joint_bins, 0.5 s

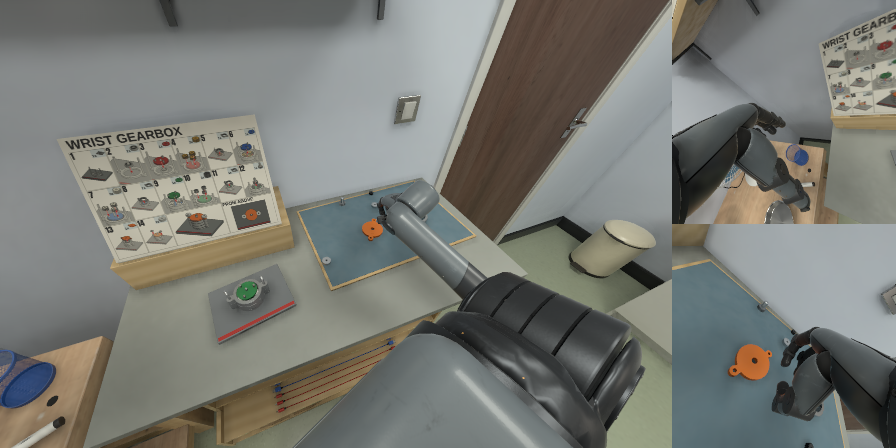R joints -22 38 16 124 18 -71 27, 427 -516 78, 2 -15 -99, 91 -42 8, 11, tips 17 27 108, 26 66 109, 6 44 75, -13 40 67. L joints 89 87 -48 111 -96 103 -115, 480 218 432, 0 0 -100, -92 -40 0, 96, tips 17 13 122, 29 -106 123, 6 -107 125, -18 -107 121. Torso joints 724. Base. Head -38 45. Camera 114 -51 602, 55 -44 -71, -62 -78 0

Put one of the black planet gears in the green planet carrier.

101 119 160 113 127 146 128 30 128 128 128 128 128 128 128 128 128 128 128 128 128 128 128 128 128 128 128 255 128 128 128 128 128 128 128 128 128 128 128 128 128 128 128 128 128 128
